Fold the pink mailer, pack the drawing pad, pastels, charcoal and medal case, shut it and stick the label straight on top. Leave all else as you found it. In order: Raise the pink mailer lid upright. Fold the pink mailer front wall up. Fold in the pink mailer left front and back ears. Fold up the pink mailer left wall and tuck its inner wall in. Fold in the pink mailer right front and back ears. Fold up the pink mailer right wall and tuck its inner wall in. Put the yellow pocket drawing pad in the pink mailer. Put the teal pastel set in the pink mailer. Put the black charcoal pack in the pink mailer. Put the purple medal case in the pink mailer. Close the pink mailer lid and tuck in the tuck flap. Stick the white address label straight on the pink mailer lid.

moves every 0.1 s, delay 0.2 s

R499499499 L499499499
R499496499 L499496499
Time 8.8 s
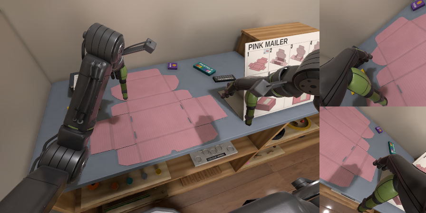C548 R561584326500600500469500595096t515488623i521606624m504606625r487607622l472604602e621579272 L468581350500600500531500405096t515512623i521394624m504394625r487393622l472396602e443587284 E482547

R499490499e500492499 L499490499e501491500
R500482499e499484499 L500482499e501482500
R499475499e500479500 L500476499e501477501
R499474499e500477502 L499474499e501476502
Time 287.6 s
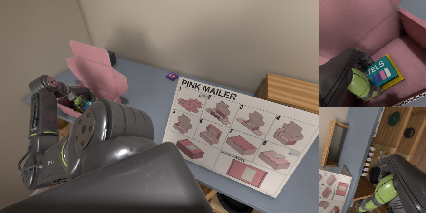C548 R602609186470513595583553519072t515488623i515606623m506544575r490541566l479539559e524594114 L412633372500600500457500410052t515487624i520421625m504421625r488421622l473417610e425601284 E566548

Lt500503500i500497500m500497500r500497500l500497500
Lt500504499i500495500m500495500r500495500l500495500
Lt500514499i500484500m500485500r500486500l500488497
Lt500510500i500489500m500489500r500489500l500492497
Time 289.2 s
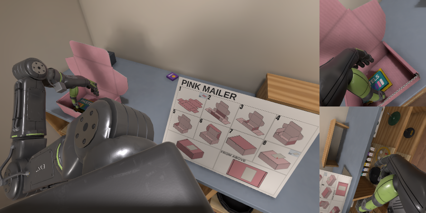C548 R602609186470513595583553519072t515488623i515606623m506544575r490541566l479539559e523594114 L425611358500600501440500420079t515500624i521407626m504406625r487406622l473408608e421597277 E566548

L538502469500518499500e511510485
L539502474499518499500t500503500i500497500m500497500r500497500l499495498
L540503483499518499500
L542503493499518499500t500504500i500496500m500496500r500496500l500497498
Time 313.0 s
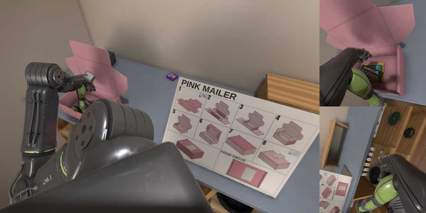C548 R602609186470512595583553519072t515488623i515606623m506544575r490541566l479539559e523594114 L430605352503600499505499400096t515516621i521390622m504389623r488389619l472392599e426603271 E566548

L521499490500518499500t500497501i500503501m500501500
L522500491500518499500t500492503i500504502m500502501r500504500l500503502
L525501493500518499500t500505499i500498500m500501501r500503500
L527502495501518499500t500501500i500502501m500503501r500504500l500503502
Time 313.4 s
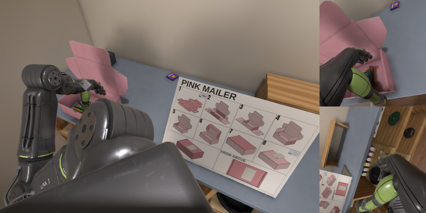C548 R602609186470512595583553519072t515488623i515606623m506544575r490541566l479539559e523594114 L439604347504600499477500403096t515510623i521394623m504392624r488393622l472395602e426602268 E566548

L530503497501519500500t500500501i500502501m500503501
L533505498501518500500t500495501m500504500r500504500l500503502e505506509
L536506499501518500500m500505501
L537506500501518500500t500496501i500505501m500502500r500505500l500503502
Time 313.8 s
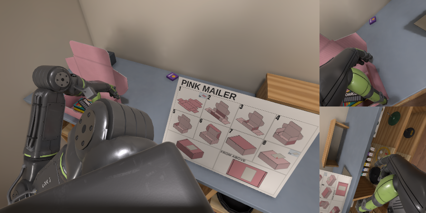C548 R602609186470512595583553519072t515488623i515606623m506544575r490541566l479539559e523594114 L451605345504600499450501413096t515510624i521396625m504396625r488397622l472398604e427603269 E566548

L541505502501518500500t500484503i500512502m500504500
L545503506501517500500t500498500i500506500m500505500r500504500l500504502
L548502511500513501500i500503499m500505500
L549500516500508501500t500505498i500501499m500505500r500503500l500502501e507503543
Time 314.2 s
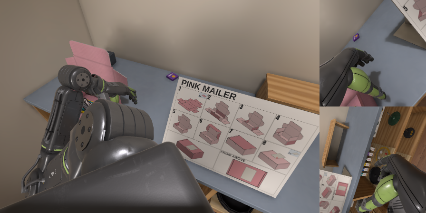C548 R602609186470512595583553519072t515488623i515606623m506544575r490541566l479539559e523594114 L469608346503600500428502430080t515498627i521405626m504401625r488403622l472403606e429606275 E566548

L549498520500503501500t500499499e511501548
L548496523499500501500t500494501i500504501r500503500l500502501e512497552
L547495524499498501500t500484501i500510501m500505500
L548495524499497502500t500498500i500501500m500501500r500502500l500502501
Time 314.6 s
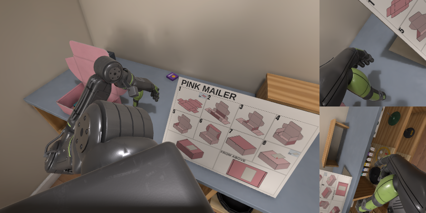C548 R602609186470513595583553519072t515488623i515606623m506544575r490541566l479539559e523594114 L490608353501600499421500438079t515501625i521407625m504406625r488406622l472405607e431606294 E566548

L548495524499497502500t500493500i500503500m500503500
L548495525499497501500t500505499i500498499m500501500r499502500l500502501
L547496527499497501500t500496500i500503500m500503500
L545496530500497501500t500502499i500499500m500501500r500502500
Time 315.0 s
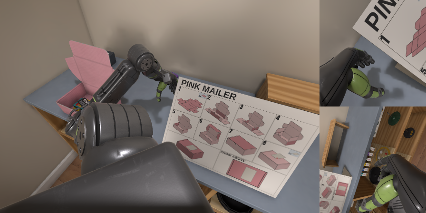C548 R602609186470513595583553519072t515488623i515606623m506544575r490541566l479539559e523594114 L510606363497600497423496436066t515492625i521412626m504409625r488408621l472407608e438601318 E566548

L537497537501497499500t500496500i500503500m500502500
L527497544t500503499i500498499m499500500
L516499549502498497500i500498500
L507500552504498496500
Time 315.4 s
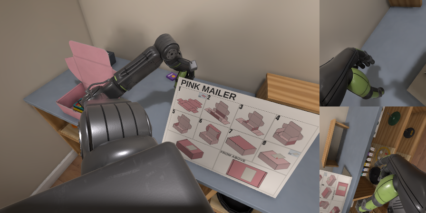C548 R601609186470513595583553519072t515488623i515606623m506544575r490541566l479539559e523594114 L528605378496600496426494433064t515491625i521414626m504411625r488410621l472408608e448591337 E566548

L502501553504498496500
L501500554504499496500t500501500m501500500
L501500554504499495500
L501500554504499495500
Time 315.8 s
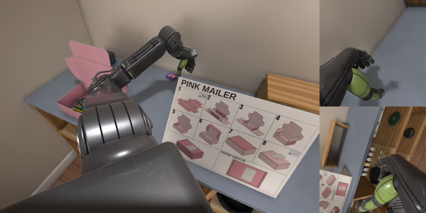C548 R601609186470513595583553519072t515488623i515606623m506544575r490541566l479539559e523594114 L531605401500600500428500431069t515495624i521411626m503411625r488410621l472409608e454584344 E566548

L500501554504498496500
L500501551504498496500
L501500532504499497500
L502500511
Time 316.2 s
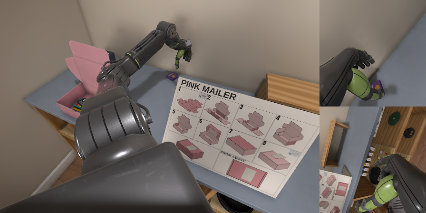C548 R601609186470513595583553519072t515488623i515606623m506544575r490541566l479539559e523594114 L531605424506600505429507430069t515495624i521411626m504411625r488410621l472409608e462577350 E566548

L501500501
hold
hold
hold
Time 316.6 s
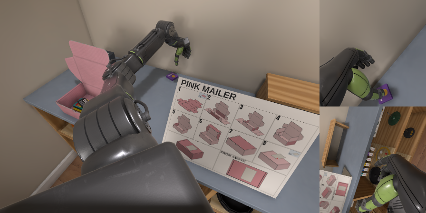C548 R601609186470513595583553519072t515488623i515606623m506544575r490541566l479539559e523594114 L531605430507599508429511430069t515495624i521411626m504411625r488410621l472409608e466576352 E566548

hold
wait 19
Le507507499
Le516517497
Le522522495
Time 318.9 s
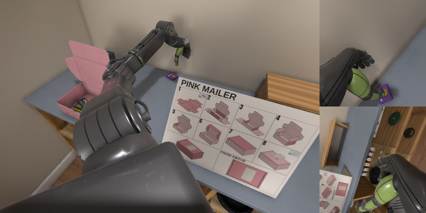C548 R601609186470513594583553519072t515488623i515606623m506544575r490541566l479539559e523594114 L531605430507599508429511430069t515495624i521411626m504411625r488410621l472409608e466576351 E566548

Le524520495
Le525517495
Le527514495
Le520509496
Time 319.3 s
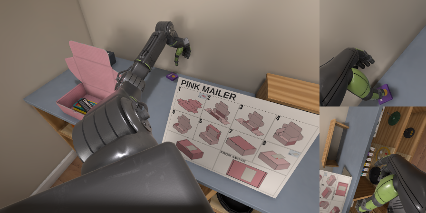C548 R601609186470513595583553519072t515488623i515606623m506544575r490541566l479539559e523594114 L531605430508599508429511430069t515495624i521411626m504411625r488410621l472409608e475584349 E566548

hold
hold
hold
hold
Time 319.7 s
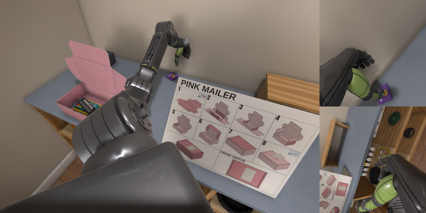C548 R601609186470513595583553519072t515488623i515606623m506544575r490541566l479539559e522594114 L531606430508599508429511430069t515495624i521411626m504411625r488410621l472409608e482589348 E566548

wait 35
L493516505499500501500
L486533511498499502500
L483540515498499502500
L483539515498499502500
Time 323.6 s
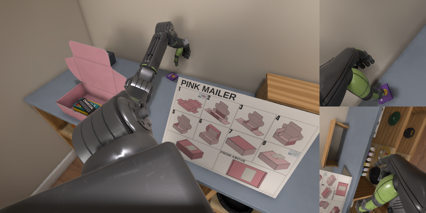C548 R601609186470513595583553519072t515488623i515606623m506544575r490541566l479539559e522594114 L529608431507600507429510430069t515495624i521411626m504411625r488410621l472409608e482589348 E566548

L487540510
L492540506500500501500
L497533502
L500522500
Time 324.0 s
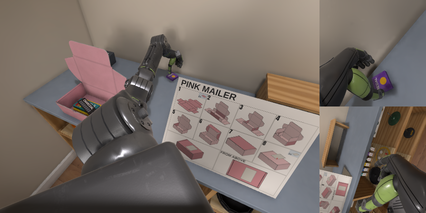C548 R601609186470513595583553519072t515488623i515606623m506544575r490541566l479539559e523594114 L522627437504600504430506429069t515495624i521411626m504411625r488410621l472409608e483588348 E566548

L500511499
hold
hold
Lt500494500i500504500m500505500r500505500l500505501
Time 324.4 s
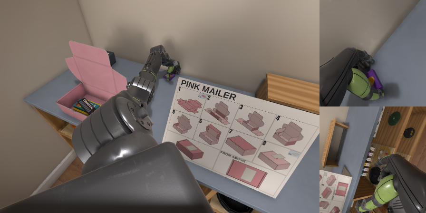C548 R601609186470513595583553519072t515488623i515606623m506544575r490541566l479539559e522594114 L521637437504600504430506429070t515496624i521411626m504411625r488410621l472409608e484589348 E566548

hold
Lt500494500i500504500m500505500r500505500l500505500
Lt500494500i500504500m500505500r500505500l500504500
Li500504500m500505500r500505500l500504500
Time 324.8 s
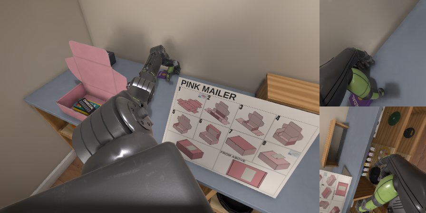C548 R601609186470513595583553519072t515488623i515606623m506544575r490541566l479539559e523594114 L521637437504600504430505429063t515492624i521414626m504415625r488414621l472413609e484589348 E566548

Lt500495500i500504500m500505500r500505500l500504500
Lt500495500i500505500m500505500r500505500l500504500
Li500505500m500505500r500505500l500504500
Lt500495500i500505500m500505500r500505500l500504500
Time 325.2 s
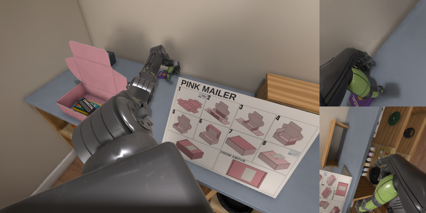C548 R601609186470513595583553519072t515488623i515606623m506544575r490541566l479539559e523594114 L521637437504600504430505429053t515488624i521419626m504421625r488420622l473418609e484589348 E566548

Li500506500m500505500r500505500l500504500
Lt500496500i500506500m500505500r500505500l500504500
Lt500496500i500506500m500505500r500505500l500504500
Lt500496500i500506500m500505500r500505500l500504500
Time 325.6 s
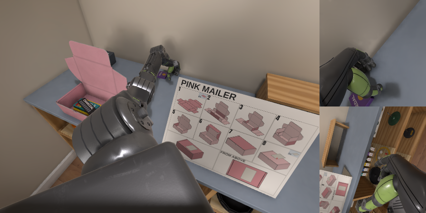C548 R601609186470513595583553519072t515488623i515606623m506544575r490541566l479539559e523594114 L521637437504600504430505429042t515483624i521426626m504427625r488427622l473424609e484589348 E566548

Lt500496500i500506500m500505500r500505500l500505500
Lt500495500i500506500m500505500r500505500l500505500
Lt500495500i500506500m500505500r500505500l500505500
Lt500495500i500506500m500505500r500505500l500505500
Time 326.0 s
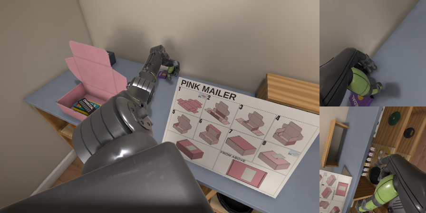C548 R601609186470513595583553519072t515488623i515606623m506544575r490541566l479539559e523594114 L521637437504600504430505429031t515480624i521433626m504434625r488433622l473429609e484589348 E566548

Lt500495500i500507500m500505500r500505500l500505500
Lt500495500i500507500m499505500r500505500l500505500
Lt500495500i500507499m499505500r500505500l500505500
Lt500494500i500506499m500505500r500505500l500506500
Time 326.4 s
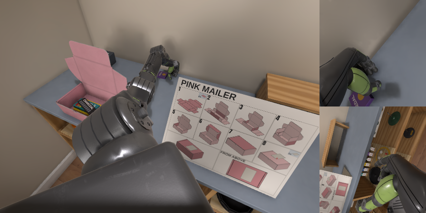C548 R601609186470513595583553519072t515488623i515606623m506544575r490541566l479539559e523594114 L521637437504600504430505429019t515475624i521441626m505440625r488440622l473436609e484589348 E566548

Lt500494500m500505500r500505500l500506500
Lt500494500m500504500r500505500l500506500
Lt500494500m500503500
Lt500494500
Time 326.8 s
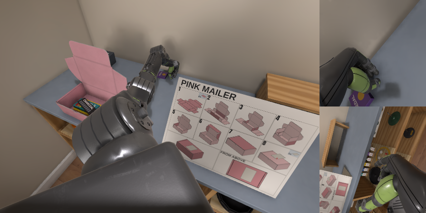C548 R601609186470513595583553519072t515488623i515606623m506544575r490541566l479539559e523594114 L521637437504600504430505429006t515469625i521449625m504447626r488446622l472443609e484589348 E566548

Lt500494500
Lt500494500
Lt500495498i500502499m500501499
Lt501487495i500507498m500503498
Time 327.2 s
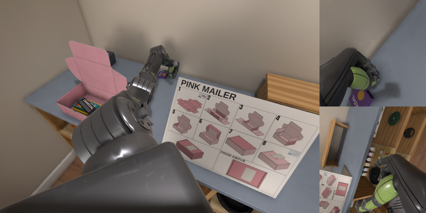C548 R601609186470513595583553519072t515488623i515606623m506544575r490541566l479539559e523594114 L521637437504600504430506429000t515462625i521449625m504450626r488449622l473447609e484589348 E566548

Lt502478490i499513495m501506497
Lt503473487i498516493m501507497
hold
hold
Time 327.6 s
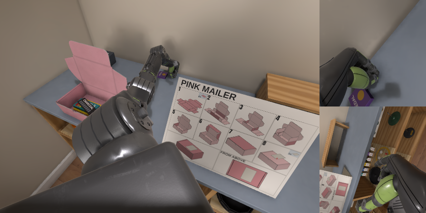C548 R601609186470513595583553519072t515488623i515606623m506544575r490541566l479539559e522594114 L521638437504600504430506429000t515457623i522449626m504451624r488449622l473447609e484589348 E566548

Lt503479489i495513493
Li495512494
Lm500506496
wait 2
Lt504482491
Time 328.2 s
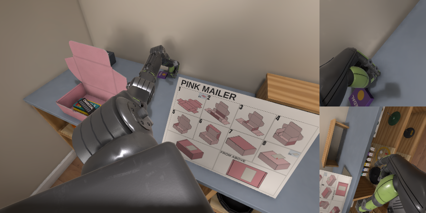C548 R601609186470513595583553519072t515488623i515606623m506544575r490541566l479539559e523594114 L521638437504600504430506429000t514451621i524453624m504451625r488449622l473447609e484589348 E566548

Lt504483491
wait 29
L497484501500496501500m501506497
L492470502500492503500t503489495i496507497m501503498r500498500l500499500
L487475503501488504500t501510502i497492501m500491501r500492500l498490500
L483489504501485504500t501513503i498491501m500493500l500495500
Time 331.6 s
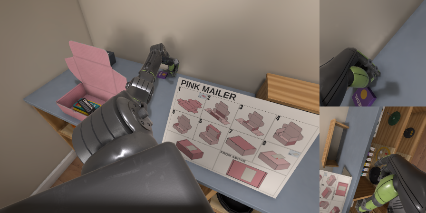C548 R601609186470513594583553519072t515488623i515606623m506544575r490541566l479539559e522594113 L520633438503600504433505426000t514450621i524453624m503451624r488449622l473447609e483589347 E566548

L482496505501484505500t501526504i499482501m499482502r500488500l500486500
L482498505501483505500t502514504i499492501m500494501r500495500l501496500
L483499504501483505500t500516501i499486500m501487500r500488500l499488500
L485499503500485505500t500522500i499479500m501485500r500482500l499480500
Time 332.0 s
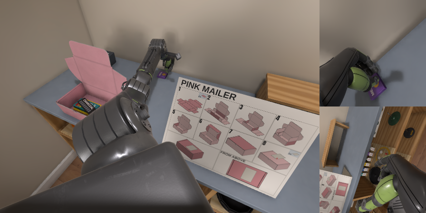C548 R601609186470513595583553519072t515488623i515606623m506544575r490541566l479539559e523594114 L512628440495600505451502413015t515468624i522438626m503437626r488438622l472435610e479590347 E566548

L491499502500491503500t500526500i500474500m501478500r500476500l500478499
L497498501m500482499r500483500
Li500492499m500489499r500489500l502495499
hold
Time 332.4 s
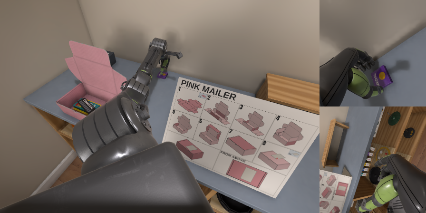C548 R601609186470513595583553519072t515488623i515606623m506544575r490541566l479539559e523594114 L507628441489599504468500405062t515492625i521413626m504417626r488416622l472413609e479590346 E566548

Lm500498500l501499500
Ll500498499
Ll499497499
hold
Ll500499500
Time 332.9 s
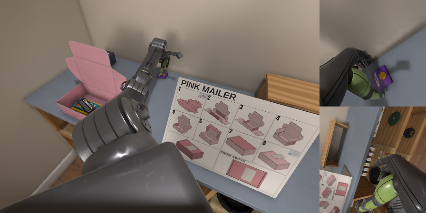C548 R601609186470513595583553519072t515488623i515606623m506544575r490541566l479539559e523594114 L506628441489599504467500405073t515497625i521409625m504409625r488409622l473410609e478590346 E566548

hold
hold
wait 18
L501509500t500501500i500502500m500501500r500501500
L501519501t500495500i500504500m500502500
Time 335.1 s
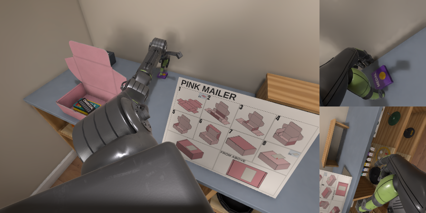C548 R601609186470513595583553519072t515488623i515606623m506544575r490541566l479539559e523594114 L506628441489599504467500405073t515497625i521409625m504409625r488409622l473407608e478590346 E566548

L501522501t500499500i500502500m500501500
L501518501t501493500i500504500m500502500
L501510500t500502499i500498500m500499500
Lm500499500
